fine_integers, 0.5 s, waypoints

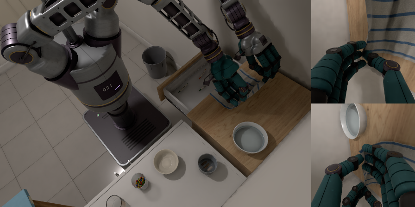R 687 434 255, 72 3 -69, -69 1 -72, 0, tips 0 -11 230, 37 9 233, 0 16 235, -37 9 233. L 698 630 257, 72 0 -69, -69 0 -72, 0, tips 0 12 233, 37 -3 232, 0 -15 236, -37 -1 233. Camera 924 -135 1220, -46 22 -86, 65 74 -15
68740,43381,25538,-17364,17365,-7093,0,0,-1147,23027,3685,941,23331,0,1648,23523,-3685,877,23290,69833,63027,25669,-17432,17511,-7446,0,0,1228,23275,3685,-311,23245,0,-1516,23644,-3685,-125,23295

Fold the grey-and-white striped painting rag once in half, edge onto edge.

63879,43392,25857,-17364,17364,-7091,0,0,-720,22852,3685,931,23335,0,1051,23321,-3685,841,23274,65365,63025,25854,-17442,17506,-7412,0,0,191,22841,3685,-377,23314,0,-448,23257,-3685,-113,23265
